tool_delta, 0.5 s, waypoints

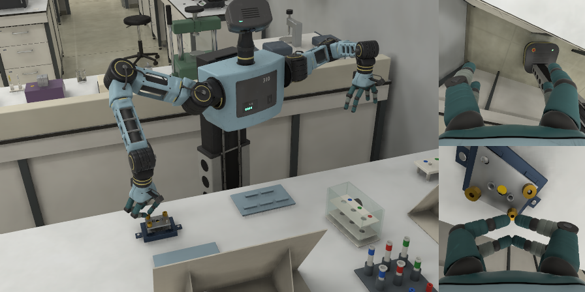R -286 934 1256, -10 99 9, -67 0 -74, 5, tips 19 -10 109, 19 11 109, -19 6 108, -19 -6 108. L 535 777 1733, 0 100 0, -81 0 -59, 112, tips 19 66 131, 19 -66 131, -19 -66 131, -19 66 131. Base. Camera 988, -2 48 88, 100 4 0

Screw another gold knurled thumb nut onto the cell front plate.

R515481498521500647496t500506496i500491494m500494495r500506495 L500500500 B500500500
